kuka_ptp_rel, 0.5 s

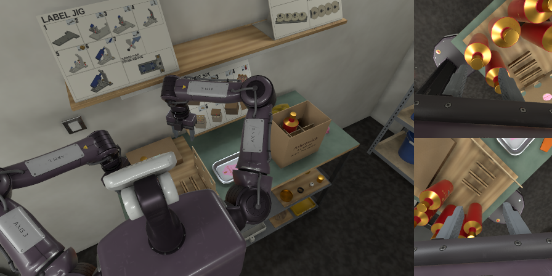R joints 131 34 -128 94 -76 32 7, 521 -217 415, 0 0 -100, -71 -70 0, 61. L joints 124 22 -120 107 -66 25 37, 453 78 352, 0 -1 -100, 70 -71 1, 48. Torso joints 926. Base. Camera -183 5 1214, 60 -28 -75, -46 -89 -4

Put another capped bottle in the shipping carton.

R: PTP_REL {A1 0.00, A2 -0.07, A3 0.05, A4 0.03, A5 -0.02, A6 0.00, A7 0.10}
L: PTP_REL {A1 0.03, A2 0.14, A3 -0.03, A4 0.10, A5 0.01, A6 -0.03, A7 -0.04}
SET_base({forward 0.0, left 14.1, turn_left 0.00})
